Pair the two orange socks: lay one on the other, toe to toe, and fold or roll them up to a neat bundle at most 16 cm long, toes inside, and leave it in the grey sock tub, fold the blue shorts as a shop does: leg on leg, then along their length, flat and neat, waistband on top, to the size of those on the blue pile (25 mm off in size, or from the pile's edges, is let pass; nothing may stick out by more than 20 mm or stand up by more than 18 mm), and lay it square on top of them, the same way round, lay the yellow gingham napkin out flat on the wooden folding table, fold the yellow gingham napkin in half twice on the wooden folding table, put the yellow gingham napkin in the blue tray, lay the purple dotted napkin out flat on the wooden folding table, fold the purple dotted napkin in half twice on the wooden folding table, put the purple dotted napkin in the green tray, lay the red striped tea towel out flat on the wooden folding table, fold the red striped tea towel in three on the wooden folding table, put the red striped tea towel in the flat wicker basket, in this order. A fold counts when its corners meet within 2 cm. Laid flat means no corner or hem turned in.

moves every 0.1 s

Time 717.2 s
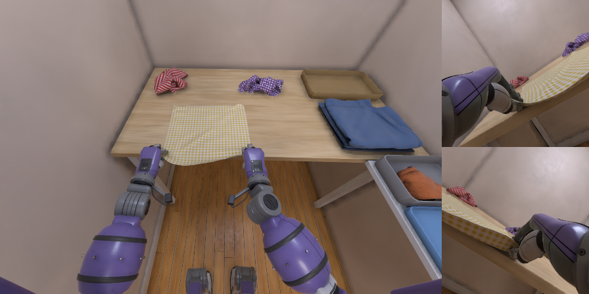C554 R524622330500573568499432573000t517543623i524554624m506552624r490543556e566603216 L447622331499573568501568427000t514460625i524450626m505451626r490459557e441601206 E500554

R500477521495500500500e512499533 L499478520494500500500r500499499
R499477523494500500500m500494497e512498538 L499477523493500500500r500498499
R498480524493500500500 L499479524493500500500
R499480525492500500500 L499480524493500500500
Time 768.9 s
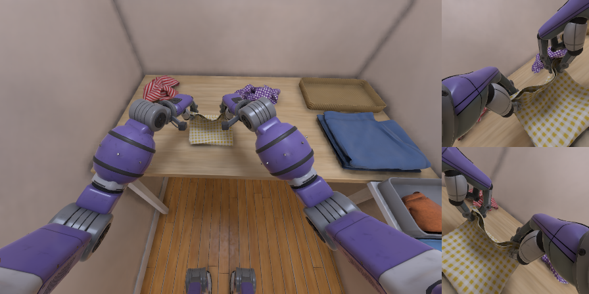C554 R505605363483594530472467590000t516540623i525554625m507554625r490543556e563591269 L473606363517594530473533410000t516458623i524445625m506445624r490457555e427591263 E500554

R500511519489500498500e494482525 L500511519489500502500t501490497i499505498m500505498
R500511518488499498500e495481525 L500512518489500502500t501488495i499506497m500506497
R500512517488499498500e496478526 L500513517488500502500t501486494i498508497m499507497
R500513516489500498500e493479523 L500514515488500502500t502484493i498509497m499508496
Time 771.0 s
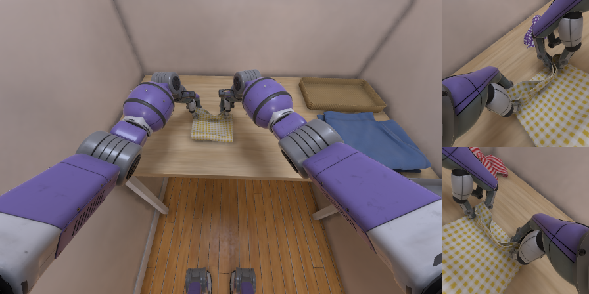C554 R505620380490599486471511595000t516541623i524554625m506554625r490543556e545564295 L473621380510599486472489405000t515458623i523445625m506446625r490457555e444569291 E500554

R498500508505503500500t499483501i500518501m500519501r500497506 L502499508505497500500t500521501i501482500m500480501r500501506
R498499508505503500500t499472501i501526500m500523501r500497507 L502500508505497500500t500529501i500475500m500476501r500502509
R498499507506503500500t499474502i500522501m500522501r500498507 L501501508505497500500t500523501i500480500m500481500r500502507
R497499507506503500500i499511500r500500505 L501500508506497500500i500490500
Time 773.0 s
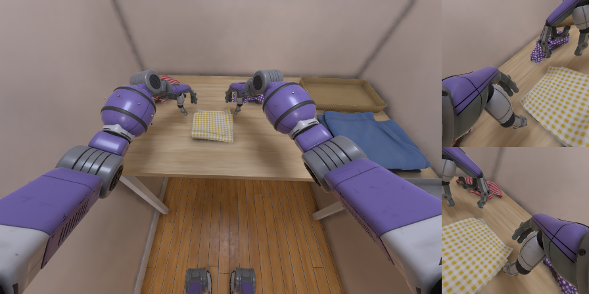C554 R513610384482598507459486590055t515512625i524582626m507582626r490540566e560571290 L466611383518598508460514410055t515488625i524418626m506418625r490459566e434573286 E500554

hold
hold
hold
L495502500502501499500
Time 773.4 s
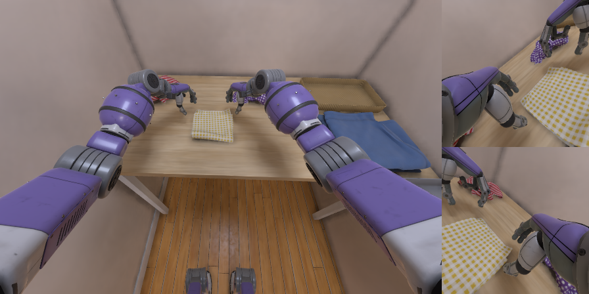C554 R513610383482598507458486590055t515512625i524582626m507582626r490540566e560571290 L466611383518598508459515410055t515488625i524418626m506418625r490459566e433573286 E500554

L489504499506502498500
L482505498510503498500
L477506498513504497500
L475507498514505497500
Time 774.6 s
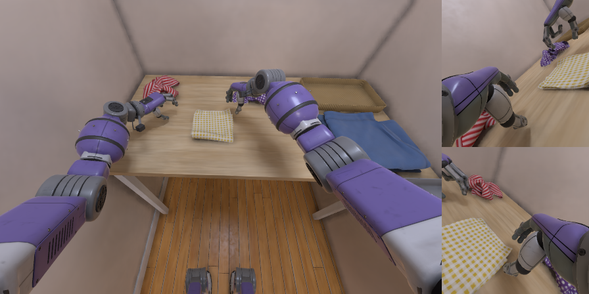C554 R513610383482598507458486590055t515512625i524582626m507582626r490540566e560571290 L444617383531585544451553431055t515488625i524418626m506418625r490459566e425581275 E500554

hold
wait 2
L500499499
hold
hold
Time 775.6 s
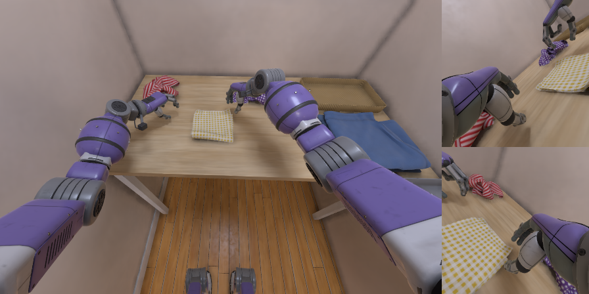C554 R513610383482598506458487590040t515519625i524575626m506573626r490540566e560571290 L447616381528587540451549428040t515480625i524426626m506426626r490459566e424582273 E500554

R501501492497503498500t500506499i500497499m500497499r500500499 L521494488491495504500t500494499i499503500m500503499r500500499
R501500492497503497500t500501500i500496500m500497500r499500500 L524492487490494504500t500499500i500503500m500503500r500501500
R501502492497502498500i500497500m500499500r499500500 L523493488490494504500t500498499m500502499
R501502492497502498500t501508499i500494499m500495499r500500499 L523494488491494504500t500490498i500506499m500506499r500500498
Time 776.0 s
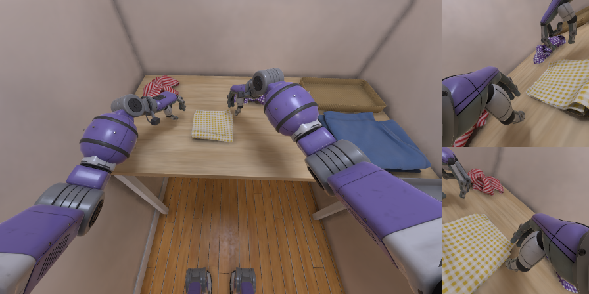C554 R514610379486599502462492592033t515522625i524570626m506571625r489540566e561573289 L457613375519594529455535418032t515476624i524430626m506429625r490460566e423584270 E500554

R501501492497502498500t500502500i500499500m500499500r501500500 L523494488491494504500t500498500i500502500m500501500r500499500
R500501492497502498500t500505499i500497499m500497499 L523493488490495504500t500494499i499504499m500504499r500499499
R499501492497502498500t499498500i500501500m500501500r500500501 L523493489489494504500t500504501i500498500m500499501r500500501
R500502493496503497500 L521496491489494504500
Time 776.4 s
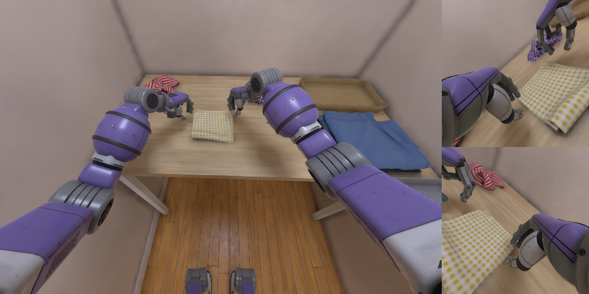C554 R514611375489599498465498593027t515526624i524568625m506569625r490540566e562574288 L466611370511598516461519410026t515473624i523432625m506432625r490460565e428585272 E500554

R500503494495503497500m500501501 L519498494489494504500
R500504495494503497500 L518502497487495504500
R500505496493503496500 L515505501486495504500
R500506497493504496500 L514507503485494504500
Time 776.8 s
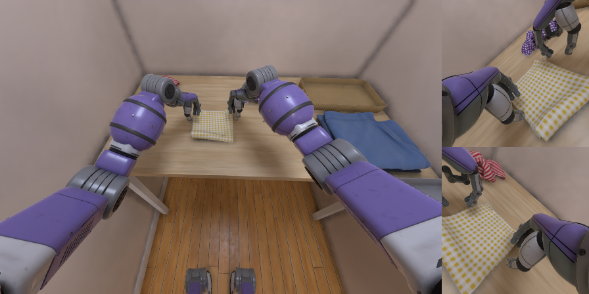C554 R514613373494599490469508595030t515524624i524569625m506569625r490540566e560572289 L473612369505600497469499405030t515476624i524431625m506431626r490460566e435582279 E500554

R500506498493504496500 L513508504486494503500
R499504498494503497500 L511507503489495502500
R499503498496502497500 L508504502492497502500
R500502498498501498500 L504502501495499501500
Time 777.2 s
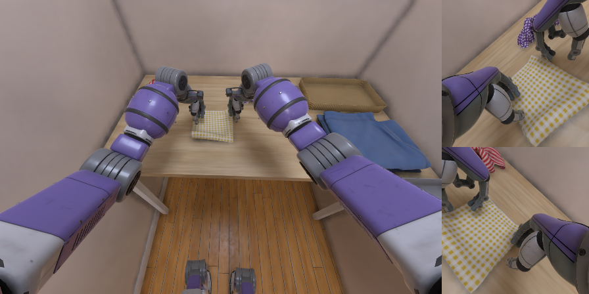C554 R514615372498598482474517595030t515524624i524569625m506569625r490540566e557570291 L477615369502598482475483405030t515476624i524431625m506431626r490460566e443576286 E500554

hold
hold
hold
B504501500
B516504500
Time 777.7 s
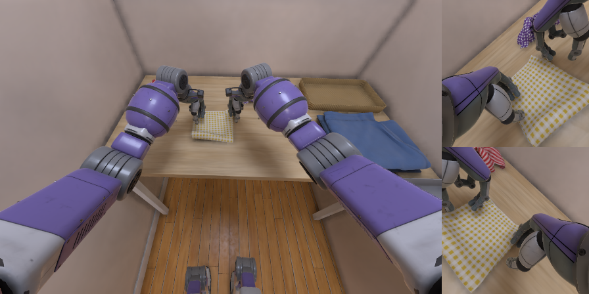C554 R514614372498598482474517595030t515524624i524569625m506569625r490540566e556570291 L477614369502598482475483405030t515476624i524431625m506431626r490460566e443576287 E500554

B531507499
R499503504499500500500 B543510499
B548511499
B545510499
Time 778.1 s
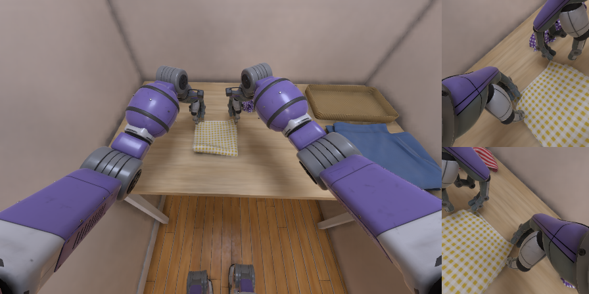C554 R515615371498598482474517595030t515524624i524569625m506569625r490540566e557570288 L477615369502598482475483405030t515476624i524431625m506431626r490460566e444575283 E500554

B532507499
B516504500
R501498497
hold
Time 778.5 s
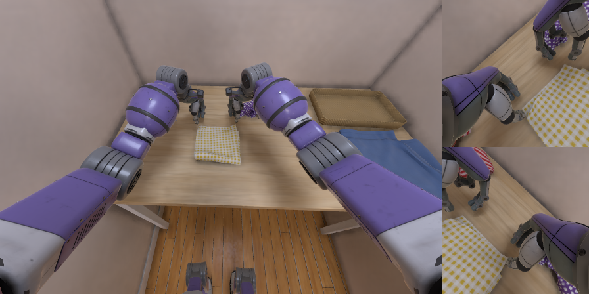C554 R515615372498598482474517595030t515524624i524569625m506569625r490540566e556570292 L477615369502598482475483405030t515476624i524431625m506431626r490460566e444575287 E500554

hold
hold
hold
hold
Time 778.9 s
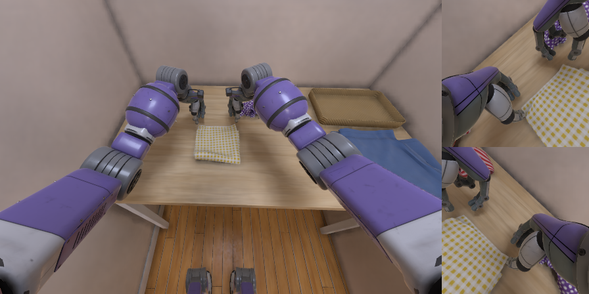C554 R515615372498598482474517595030t515524624i524569625m506569625r490540566e556570291 L477615369502598482475483405030t515476624i524431625m506431626r490460566e444576286 E500554

hold
R500503500 L500502500
R499506500 L499506500
R498509499 L499509499
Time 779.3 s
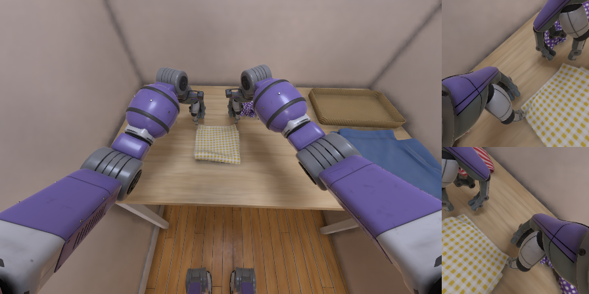C554 R514616372498598482474517595030t515524624i524569625m506569625r490540566e556570291 L477616369502598482475483405030t515476624i524431625m506431626r490460566e443576286 E500554

R498511498 L499510499
R499511498 L499510499
R500510499 L499509499
R500508500 L499508500
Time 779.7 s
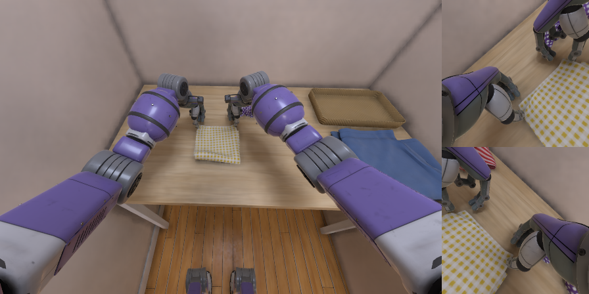C554 R514621371498598482474517595030t515524624i524569625m506569625r490540566e555572290 L476620369502598482475483405030t515476624i524431625m506431626r490460566e444577285 E500554

R500507500 L500507500
R500506499 L500507499
R500506499 L500507499
R500505500 L500505499
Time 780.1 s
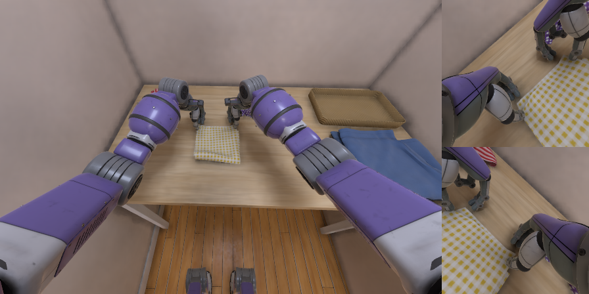C554 R514623371498598482474517595030t515524624i524569625m506569625r490540566e555572290 L476623368502598482475483405030t515476624i524431625m506431626r490460566e444578285 E500554

R500505500 L501503500
L500502500
hold
Rm500501500
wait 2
R501502497 L499501498
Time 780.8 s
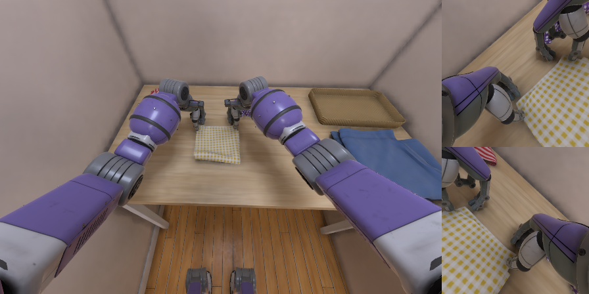C554 R514624371498598482474517595030t515524624i524569625m506569625r490540566e555573290 L477624368502598482475483405030t515476624i524431625m506431625r490460566e444578284 E500554

R501502496 L499502496m500499500
R501502495m500501501 L499502495
R501503494 L499502495
R501503494 L499502495
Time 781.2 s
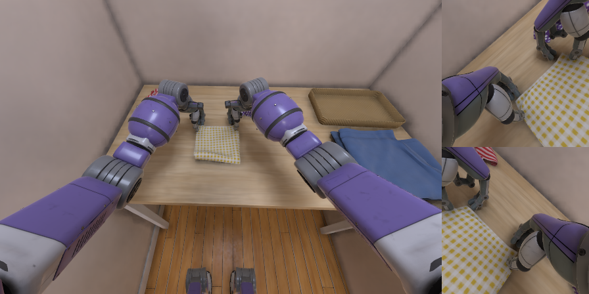C554 R514624369498598482474516595030t515524624i524569625m506569625r490540566e556574288 L476624367502598482475483405031t515476624i524431625m506430625r490460566e443579283 E500554

R501503494 L500502495
R501502494 L500502495499499500500
R501502493 L499502495
R501502494 L499502495m500500501
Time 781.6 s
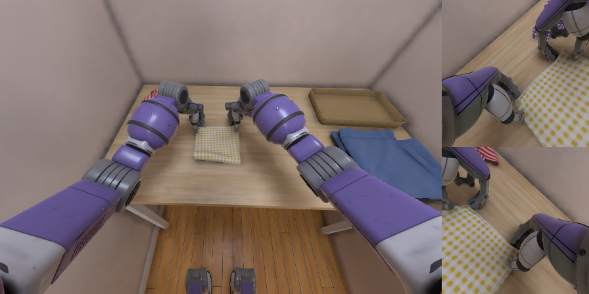C554 R514624367498598482474517595030t515524624i524569625m506569625r490540566e558576287 L476624365502598482475483405031t515476624i524431625m506430625r490460566e442581282 E500554

R500502494m500501501 L500502495e493501498
R500503494m499501501 L500502495e491499499
R501503494m499501501 L500502495e492499499
R501503496m500500501
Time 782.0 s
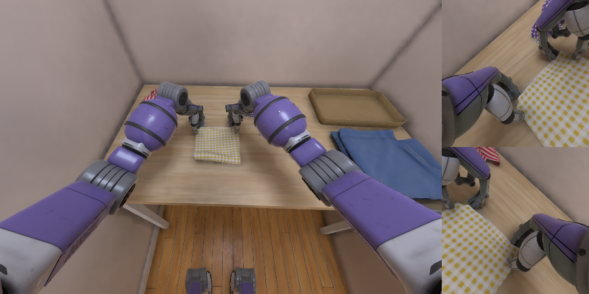C554 R515624365498598483474516595030t515524624i524569625m506570625r490540566e559577285 L476624363502598482475483405030t515476624i524431625m506431625r490460566e439581281 E500554

Rm500500502
L500502499
Lm500499501
Rm501501501
R501503497 L500502498
R501503495
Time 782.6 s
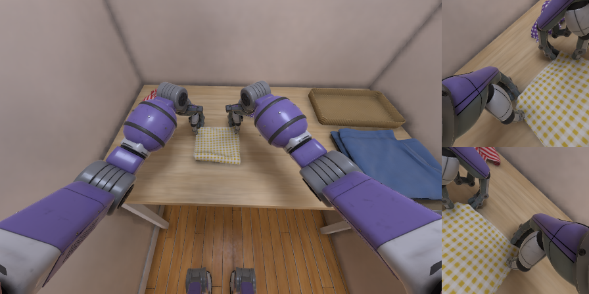C554 R515624364498598483474516595030t515524624i524569625m506569626r490540566e560578285 L476624363502598482475483405030t515476624i524431625m506431625r490460566e438581281 E500554

R501503495 L500502497
R501503495 L501502496
R501503495
R501503495 L500502497
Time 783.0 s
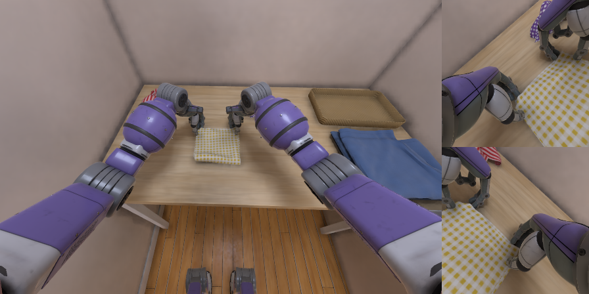C554 R515624363498598483474516595030t515524624i524569625m507569626r490540566e561579284 L476624362502598482475483405030t515476624i524431625m506431625r490460566e438581280 E500554

R501503495m500501500 L500502497
R501503495 L500502497
R501503495 L500502497
R501502496 L500502497
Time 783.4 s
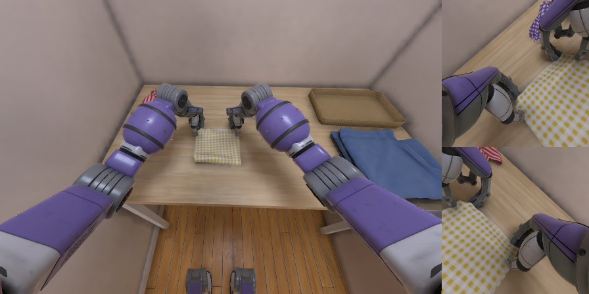C554 R515624361498598483474516595030t515524624i524569625m507570625r490540566e562580283 L476624361502598482475483405030t515476624i524431625m506431625r490460566e438582279 E500554

R501502495 L500502497
R501502495 L500502497
hold
hold
